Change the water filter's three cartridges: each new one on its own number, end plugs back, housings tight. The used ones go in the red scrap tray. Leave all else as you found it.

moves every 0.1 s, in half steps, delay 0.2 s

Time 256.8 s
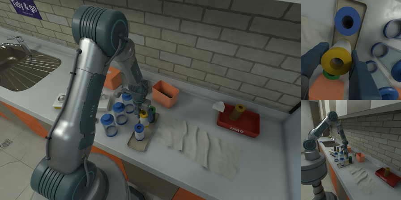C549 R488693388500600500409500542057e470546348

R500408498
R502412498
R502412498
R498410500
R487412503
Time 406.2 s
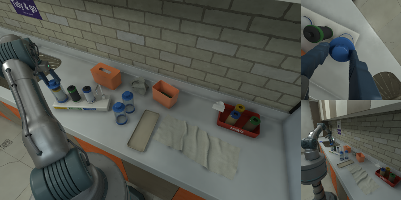C549 R343675435500600500401500483056e392575360

R516496481498416500500
R518498481500416500500
R518498483500416500500
R519496488500414500500
R520496492500414500500
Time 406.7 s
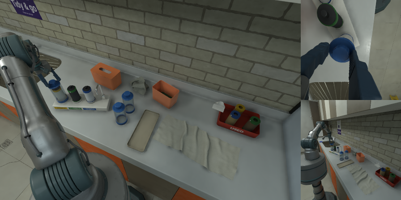C549 R345675431500600500439500421056e393570358

R522496492500416498500
R522496494500416498500
R519496498500416498500
R520496504500416500500
R519496506500416500500
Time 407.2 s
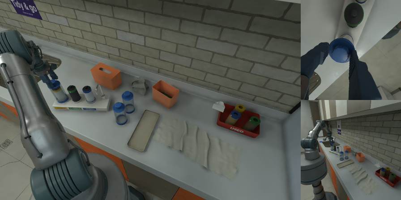C549 R350675429500600500501500400056e396566357

R519498508500414500500
R516498510500414498500
R514498511500416498500
R510496512500416498500
R507496514500418500500
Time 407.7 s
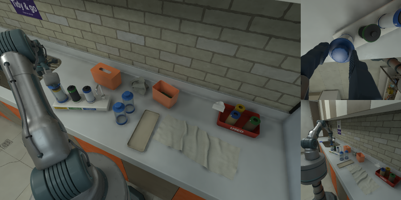C549 R354675432499600500575500433056e398566358

R505496513500424500500
R505496513502436500500
R502496509502446500500
R501496506502458500500
R499496504500468500500
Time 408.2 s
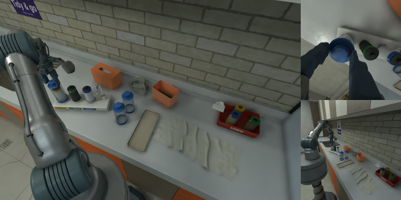C549 R356675436500600499600500495056e399569361

R500498502500480500503
R496496499
R493496496502498500494
R491496494
R495498495500502500490
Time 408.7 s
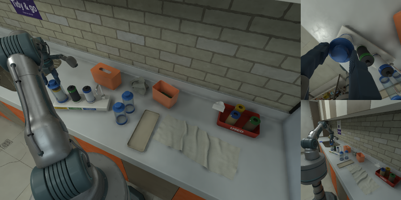C549 R356675438500600499598500520056e398571362

R497498495500502500500
hold
hold
R501498496500500500492
hold
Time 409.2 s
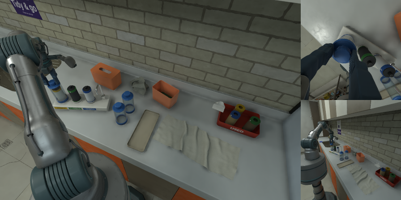C549 R354675437500600500598500520046e398571361

hold
hold
R501498496500500500490
R501498496500500500490
R501498496500500500490
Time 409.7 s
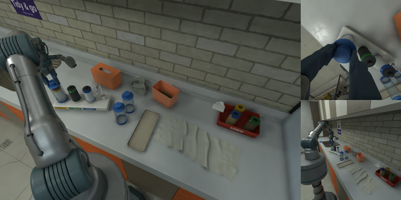C549 R354675437500600500598500520041e398571361

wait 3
R501498496500506500500
R501498494500512500500
R502498492500522500500
R502498490500528500500
R500498490500536500500
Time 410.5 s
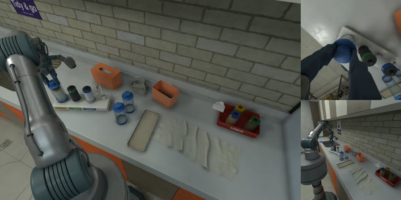C549 R354675437500600500599500514040e398571361

R501498488500544500500
R499498487500552500500
R499498485500558500500
R497498485500562500500
R497498487500562500500
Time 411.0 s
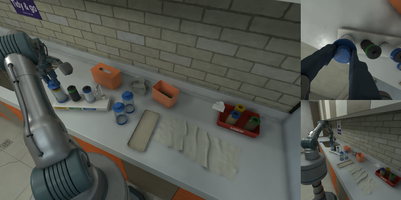C549 R354675435500600500597500477040e398570360

R494498489500562500500
R494498489500562500500
R492498490500562500500
R492498490500562500500
R490498492500562500500
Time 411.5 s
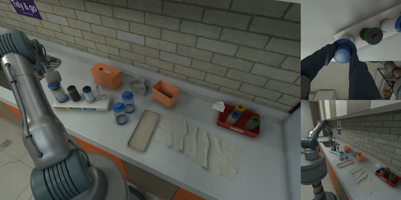C549 R353675433500600500571500429040e397568359

R488498491500562500500
R489498494500562502500
R489498494500562502500
R489498496500562502500
R488498497500562502500
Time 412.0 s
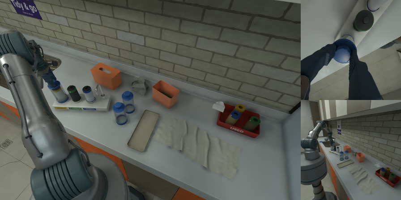C549 R351675431500600500523500403040e396568358

R488498499500562502500
R490498500500560502500
R489498502500560502500
R491498502502562502500
R491498504502562502500
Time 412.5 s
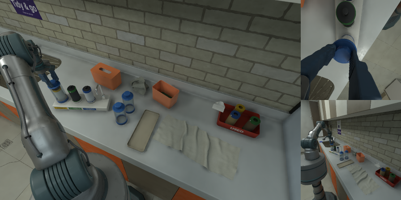C549 R348675431501600500469500405040e394569358

R491498504502562500500
R492498507502562500500
R494498507502562500500
R496498507502562500500
R496498509502562500500
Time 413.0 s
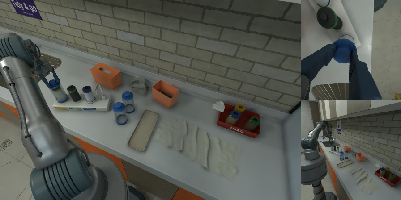C549 R346675432500600499424500435040e393572359

R498498510502562500500
R500498510502560500500
R502498511502560500500
R504498511502562500500
R506498511502562500500
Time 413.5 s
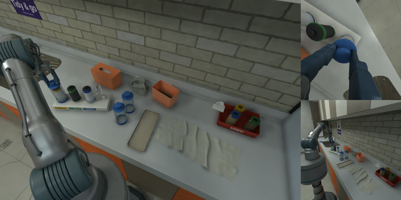C549 R344675435500600499401500484040e392575360

R506498509502562500500
R508498510502562500500
R508498510502562498500
R510496508502562498500
R511496506502560498500
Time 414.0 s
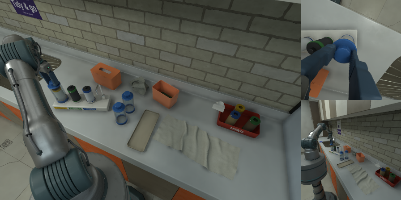C549 R344675438500600499408500539040e393577362

R511496506500554498500
R511496504500548498500
R512496503500540498500
R510496502500534498500
R510496500500526498500
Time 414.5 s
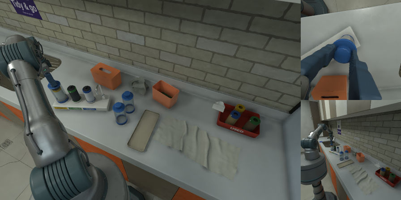C549 R346675440499600500437500577040e393578363

R508496500500518498500
hold
hold
hold
R507496497500504498500
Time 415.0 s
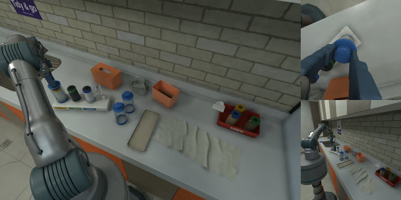C549 R347675440500600500451500587040e394578363

R507496497500512498500
R508496500500520498500
R508498500500524498500
R510498500500532498500
R511496498500538498500
R511498498500540500500
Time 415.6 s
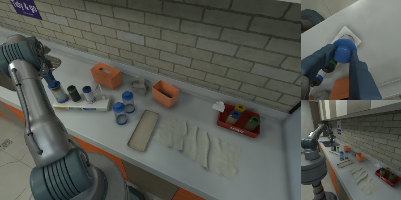C549 R347675441500600500463500593040e394578363

R511498496500540500500
R511498496500542498500
R511498496500542498500
R511498496500542498500
R509498496500540500500
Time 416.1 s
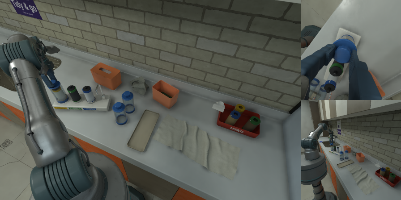C549 R349675441500600500498500600040e395577363

R509498494500540500500
R509498494500542500500
R509498494500542500500
R510498492498542500500
R510498492498542498500
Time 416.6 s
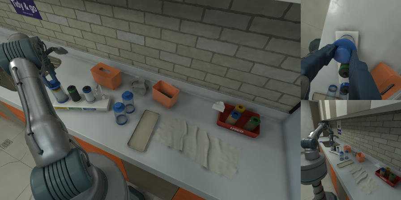C549 R351675441500600500534500594040e396576363

R508498491498540500500
R508498491500536500500
R506498493500530500500
R506498493500524500500
R504498493498516500500
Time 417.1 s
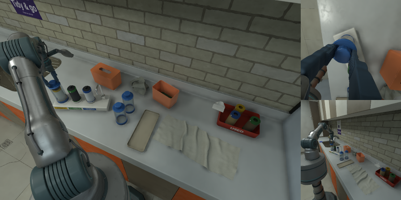C549 R352675440500600500565500576040e397574363

R503498495498508500500
hold
R501498496500500500500
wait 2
R503496497500500500514
R503496497500500500505
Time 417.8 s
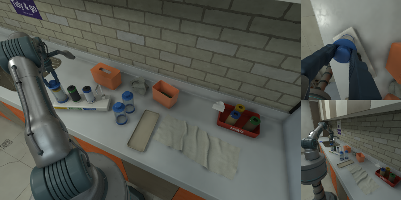C549 R353675440500600500574500567040e397574363

hold
hold
hold
hold
R501498496500500500510
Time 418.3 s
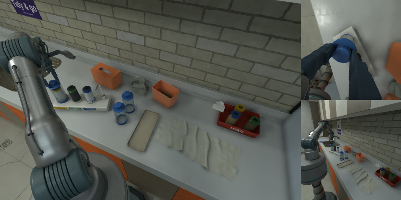C549 R353675440500600500574500567046e397574363

R503498497
R504496499
R506496499
R506496501
R506498501
R504498501500496500500
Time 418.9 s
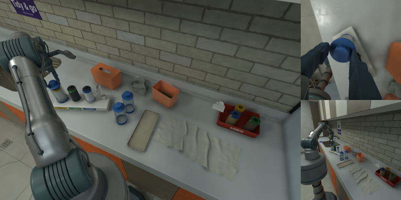C549 R354675440500600500574500567056e397574363

R502496500500488500500
R498496500500476500500
R494496501500466500500
R491496502500456500500
R489494504502446500500
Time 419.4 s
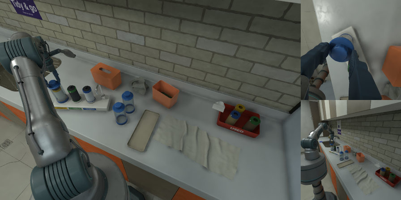C549 R354675441500600500566500575056e397575364

R487496503502436500500
R485498501500428500500
R484498499500424500500
R484496499500422502500
R482496496502420502500
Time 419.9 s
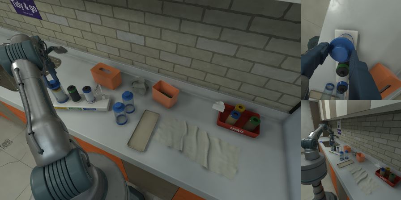C549 R351675443501600500519500598056e395579364

R483498494500420502500
R484498490500422500500
R486498489500422500500
R487496485502422500500
R487496483502420502500
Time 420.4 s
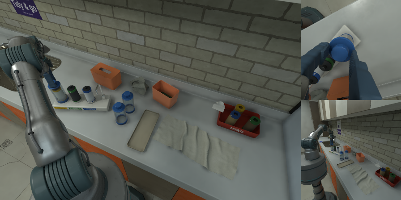C549 R346675442501600500451501587056e393581364

R490496481500422502500
R492498482500422500500
R494498480500422500500
R495496476500420500500
R499496475500420500500
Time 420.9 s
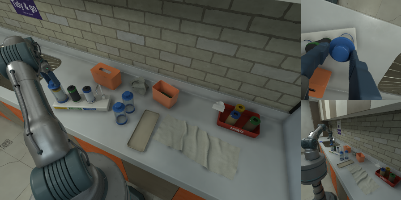C549 R343676439500600501407500536056e392579362

R501496478500422500500
R505496478498422500500
R506496481498422500500
R508496481500424500500
R510496482500430500500
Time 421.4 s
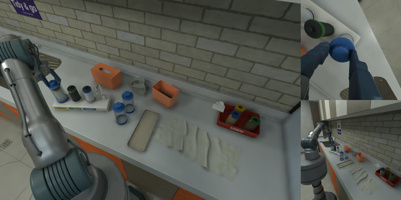C549 R343675434500600500406500467056e392575360

R510494484500440500500
R509498488498450500500
R508498491498460500500
R508498493500470500500
R505496495500482500503
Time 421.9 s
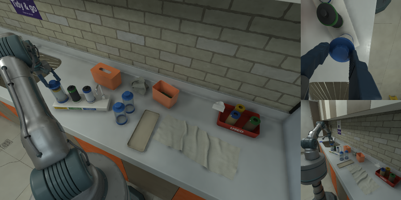C549 R345675431500600500436500423056e393571358

R505496497500492500503
R506496501500500500494
R505498503
R505498503500500500487
hold
